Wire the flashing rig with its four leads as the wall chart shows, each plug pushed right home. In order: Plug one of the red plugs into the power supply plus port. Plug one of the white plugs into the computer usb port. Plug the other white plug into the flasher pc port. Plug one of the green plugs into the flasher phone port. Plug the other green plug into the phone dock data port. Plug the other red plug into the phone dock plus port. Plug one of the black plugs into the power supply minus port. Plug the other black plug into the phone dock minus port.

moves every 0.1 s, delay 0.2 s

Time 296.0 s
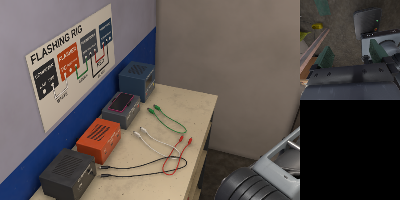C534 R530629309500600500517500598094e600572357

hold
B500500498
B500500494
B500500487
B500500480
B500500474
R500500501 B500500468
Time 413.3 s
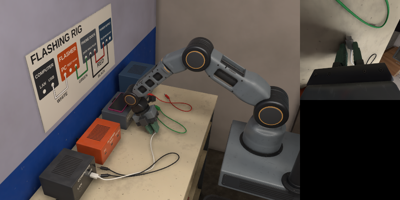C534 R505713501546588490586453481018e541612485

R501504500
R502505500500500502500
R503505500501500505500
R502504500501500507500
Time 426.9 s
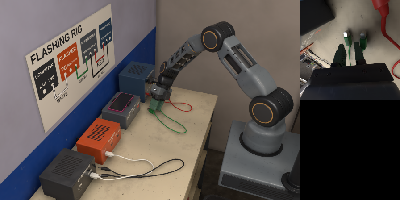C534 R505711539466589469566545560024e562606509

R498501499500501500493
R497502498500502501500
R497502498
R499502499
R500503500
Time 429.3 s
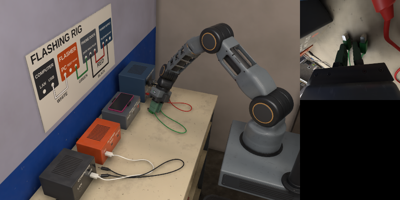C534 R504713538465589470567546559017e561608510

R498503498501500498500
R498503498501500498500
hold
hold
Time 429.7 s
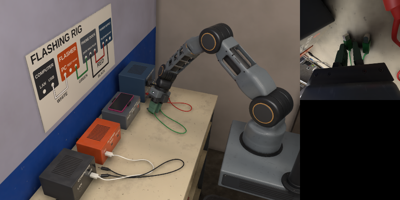C534 R503713537467590471567544559017e560608509

hold
R500503500502500497500
R499503499504500496500
R498504498504500495500
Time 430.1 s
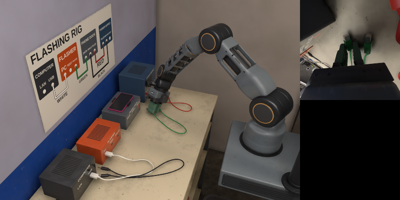C534 R503713537468591472568542560018e559607508

R498503499504501495500
R499503499504501494500
R499501498505500494500
R499500498505500495500
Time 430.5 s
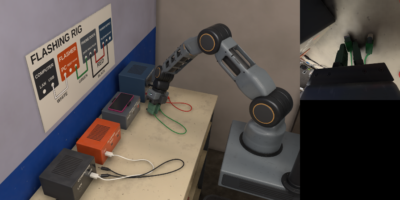C534 R502714536474594478571534562017e558607506

R498500499504500496500
R499500500503500497500
hold
R500499500500500500500
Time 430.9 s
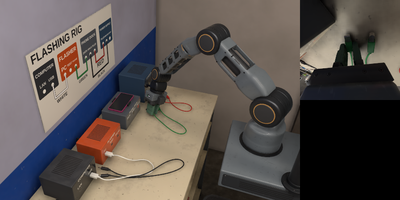C534 R501715536480596483573526564017e556607504

hold
R500500500
hold
hold
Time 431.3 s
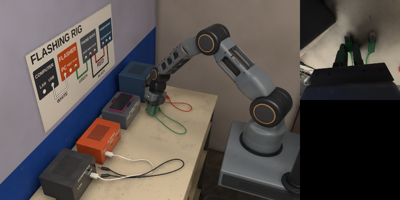C534 R501714536481597484573525564017e556607504

hold
R501501500
hold
hold
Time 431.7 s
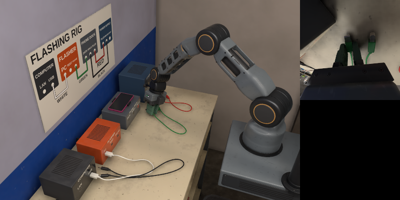C534 R502715536481597483573526564017e556607504

hold
R500500500500500500492
R500500500500500500492
R500500500500500500492
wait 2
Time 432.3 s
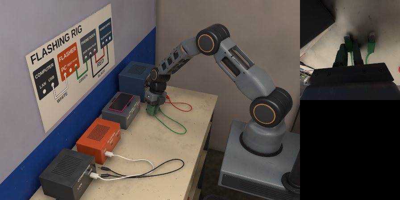C534 R502715536481597483573526564017e556607504

R500500500500500500493
R500500500500500500493
R500500500500500500493
hold
hold
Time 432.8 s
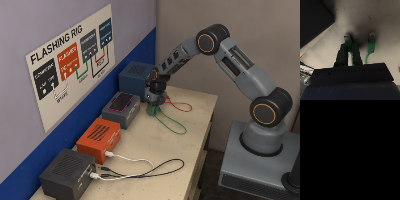C534 R502715536481597483573526564014e556607504

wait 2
R500494500500499499500
R500488499501497499500
R500484498503495499500
R499485495504492498500
R496488486504489496500
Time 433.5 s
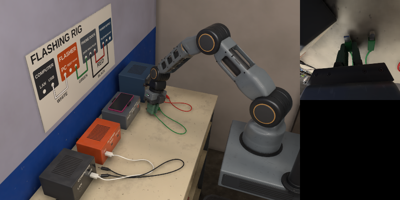C534 R502712536482597484571524566014e557604502

R493491475505487496500
R491493465506487496500
R489494459506487496500
R489497458505488496500
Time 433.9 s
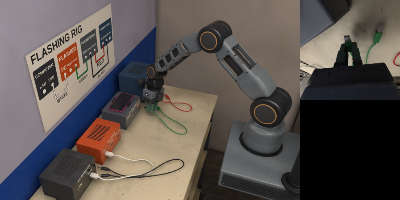C534 R499706526490599489559515580014e556600495

R489499459504490497500
R488500459503492498500
R488500457503493498500
R487501455502494498500
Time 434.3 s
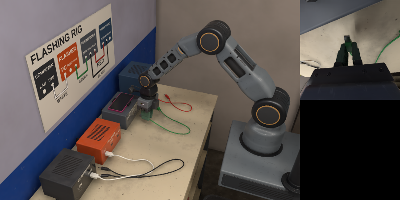C534 R495706511495600495547507588014e552598485

R486502454502494499500
R485502457502495499500
R484501461502496499500
R484501470501497499500
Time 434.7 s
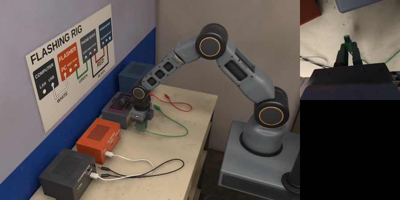C534 R488706489498600499538502592014e548598475

R484501480
R482501491500499500500
R481500500
R484500504
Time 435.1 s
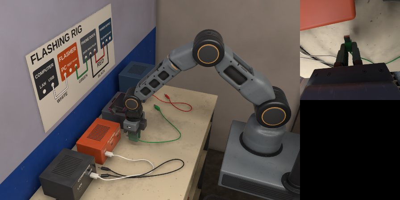C534 R481707480499600500536500593014e544601470

R489500505
R495500503
R498500502
hold
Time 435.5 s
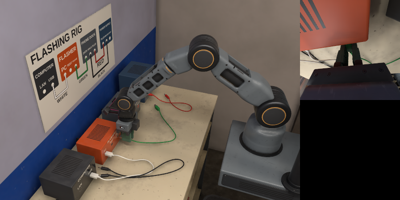C534 R476707482499600500536500593014e542605471

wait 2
R499499501
R498499502500499500500
R497500502
hold
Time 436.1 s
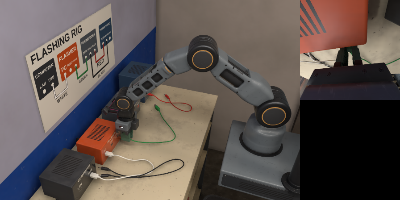C534 R475706482499600500535500594014e542605471

R498500500
R497500501
R497500501
R497499501
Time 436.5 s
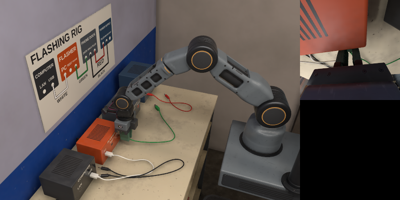C534 R474707483499600500535500594014e541606471

R497499501
hold
hold
R498500501
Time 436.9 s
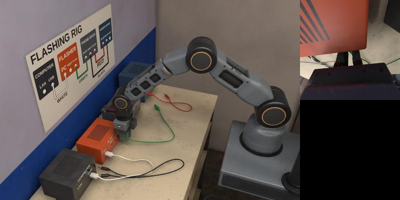C534 R474707483500600500535500594014e541606472

hold
hold
R497499501
R497499502
R496499502
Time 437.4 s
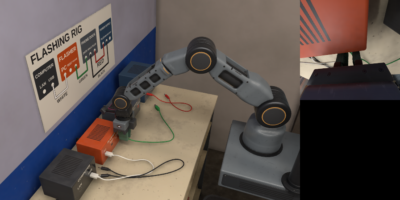C534 R473707483500600500535500594014e541607472

R495499502
R494499502
R493499503
R493499503
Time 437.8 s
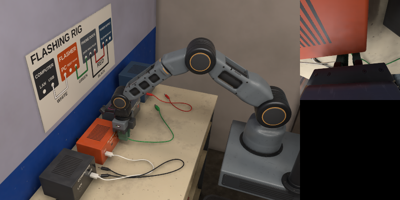C534 R473707483500600500535500594014e540607472

R493499503
R494499502
R494499502
hold
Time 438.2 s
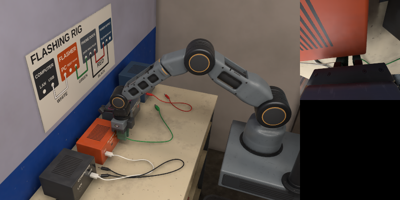C534 R472707484501600499535500594014e540608472

hold
R493500503
hold
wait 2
R494500502
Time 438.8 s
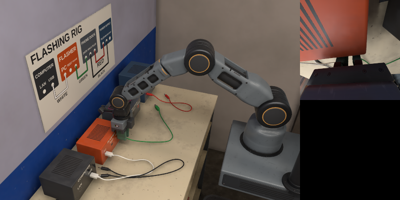C534 R472707484501600499535500594014e539609472

R496499502
R498499501
R500499501
R501499500
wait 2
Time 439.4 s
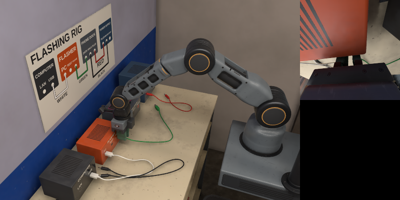C534 R472707484500600500535501594014e540608472

R501499500500500500514
R501499500500500500509
hold
hold
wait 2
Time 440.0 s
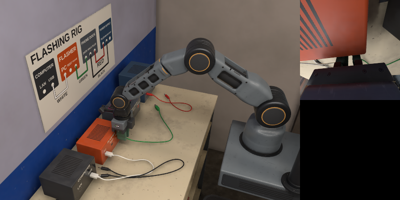C534 R472707484499600500535501594019e540607472

hold
hold
R501493500
R503487500
R507483501500501500500
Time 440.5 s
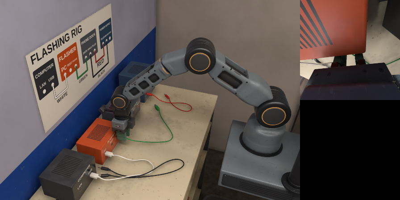C534 R472706484499600500535500594023e541607472

R512484504499503501500
R520487516497508503500
R527491529495512505500
R529495537493514506500
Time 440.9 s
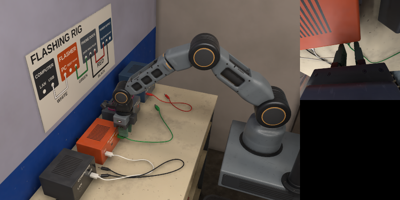C534 R477699486497600498540503592023e546600473

R527498537493514505500
R525500535494514505500
R522500533494514505500
R519500532494513506500
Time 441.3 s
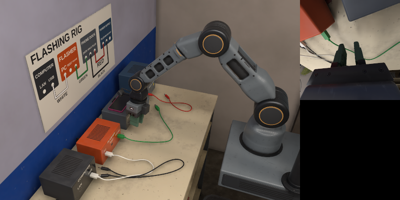C534 R489698501487599490557515581023e555594482

R518501531494513506500
R518502532494514505500
R517503532495513505500
R516504532495513505500
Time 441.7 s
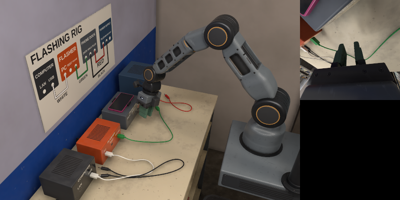C534 R496698513478596485568526568023e561592489

R517504532494513505500
R518504534494512505500
R518505537495512505500
R519508539495512505500
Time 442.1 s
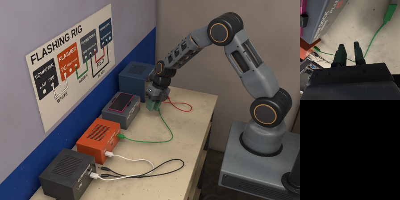C534 R504700527467593482578537551023e565593497

R519512539495511504500
R513518527497507503500
R505521512
R500519502
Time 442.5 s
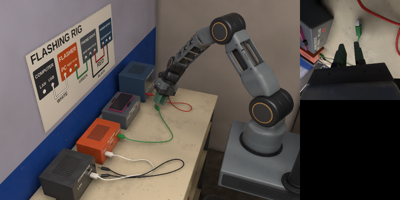C534 R512704543458589482582545535023e568599507

R500513500
R500507499500501500500
hold
hold
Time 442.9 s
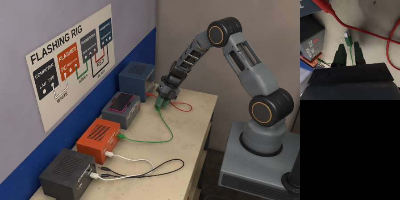C534 R512711544458589482582546534023e567602510

hold
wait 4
R499500500501497500493
R498500500501496499500
R498501500500497499500
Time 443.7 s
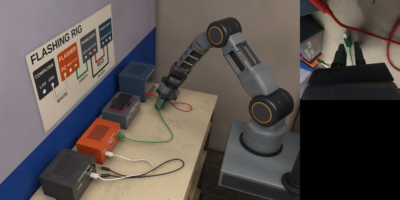C534 R512711544458589482582546535023e567602510

R499502499
R500503499
R500503500
R500503500
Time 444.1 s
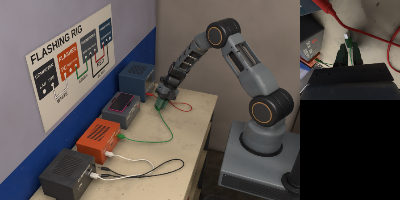C534 R511712544459589481581545537016e566603510

R500502500
R500502500
hold
R500502500
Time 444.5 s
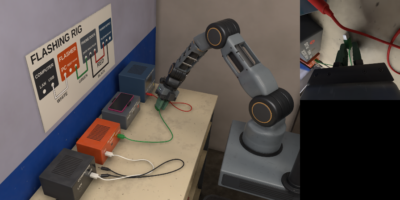C534 R511713544459589481581545537016e566604510

R500502500
R500502500
R500502500
hold
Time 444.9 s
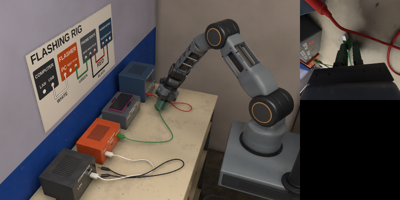C534 R511713544459589481581545537016e566604510

R499502500500500500500
R498502499
hold
hold
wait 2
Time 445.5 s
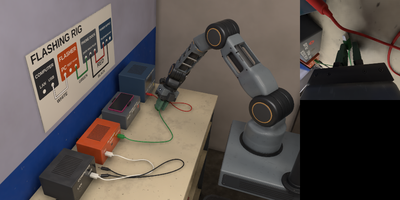C534 R511713544459589481581545538016e566604510

R498502499500500499500
R497502499
R497503498501500499500
R497503499501500498500
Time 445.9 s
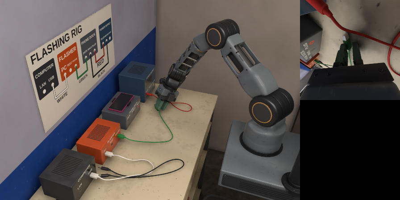C534 R511713544459589481581545538016e565604510

R497503499
hold
hold
hold
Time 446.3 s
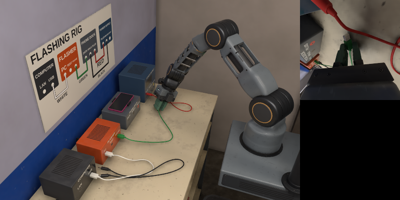C534 R509713543460590482581544538016e564604510

R499503500501500497500
R498503499502500495500
R497503499503500493500
R498504499503500493500
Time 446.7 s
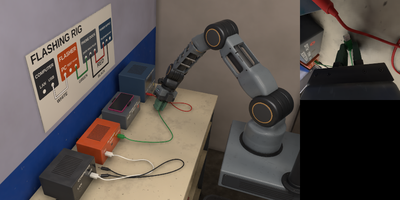C534 R509713543463591483583541539016e564604509

R497504499503501493500
R497504499503501494500
R497504499503500494500
R497504499502500495500
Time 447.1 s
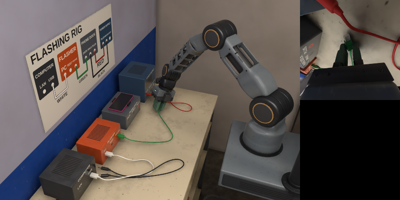C534 R509713543472595488586531540016e562604507

R498504499501500497500
hold
hold
R500503500498500503500
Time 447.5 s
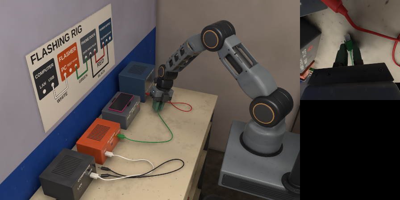C534 R508713543476597490588526541016e561604506

R501503501496500507500
R502503501495500508500
R503502501496500508500
R504502501497500507500
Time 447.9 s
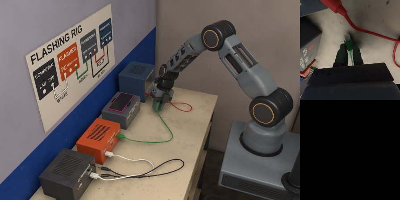C534 R508713543469594486585535539016e562604508

R504502502497500506504
R502502501498500504500
R500502500499500501500
R500502500
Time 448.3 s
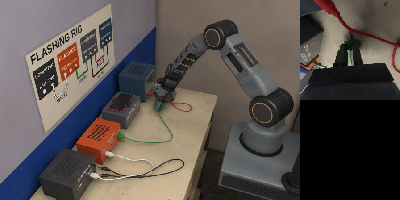C534 R509713543461590482582543538016e564604510

hold
R501501500500500500496
R500501500
hold
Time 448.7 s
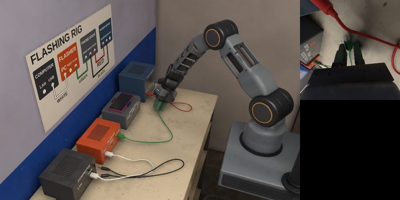C534 R509714543460590482582544538020e564604510

hold
hold
hold
R501501500500502500500
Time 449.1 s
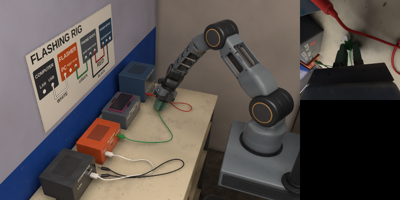C534 R509713543460590482581544538017e564604510

R501499500500504500500
R501498501500503501500
R501497501
R502498501499501501500
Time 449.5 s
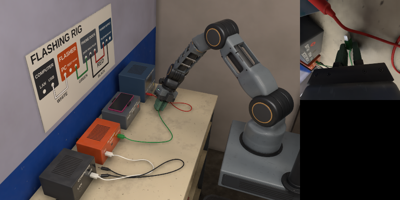C534 R510713543458589483582545535016e565604509

R503499501
R503500501500500500500
R501501500
R500502500
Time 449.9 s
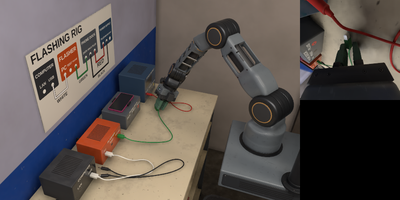C534 R511713544458589483582545534016e566603510

R500502500
R500502500
R500502500
R500502500
